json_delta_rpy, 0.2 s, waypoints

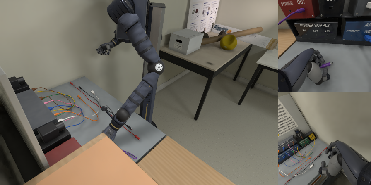R 281 -122 223, 3 85 -53, 100 -4 0, 15, tips 17 25 106, 18 68 107, 6 44 74, -10 40 66, -21 39 59. L 146 547 1, 51 -10 -85, -19 -98 0, 10, tips 18 -29 107, 17 -65 108, 6 -44 74, -10 -40 66, -21 -39 60. Base. Camera -91 1106 786, 4 -81 -59, -99 -9 6

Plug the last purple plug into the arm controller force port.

{"right": {"position": {"x": 0.1, "y": -0.2, "z": 0.0}, "grip": 0.15, "thumb": {"thumb_x": 0.6, "thumb_y": 0.0, "thumb_z": 0.4}, "middle": {"middle_x": 0.0, "middle_y": -0.1, "middle_z": -0.7}, "ring": {"ring_x": 0.0, "ring_y": -0.1, "ring_z": 0.0}, "little": {"little_x": -0.6, "little_y": 0.0, "little_z": -0.6}}, "left": {"position": {"x": 0.0, "y": 0.1, "z": -2.1}, "thumb": {"thumb_x": -0.1, "thumb_y": -0.2, "thumb_z": 0.0}, "index": {"index_x": -0.2, "index_y": -0.5, "index_z": 0.0}, "middle": {"middle_x": 0.0, "middle_y": -0.1, "middle_z": 0.2}, "ring": {"ring_x": 0.0, "ring_y": 0.0, "ring_z": 0.1}, "little": {"little_x": 0.1, "little_y": 0.0, "little_z": 0.0}}}
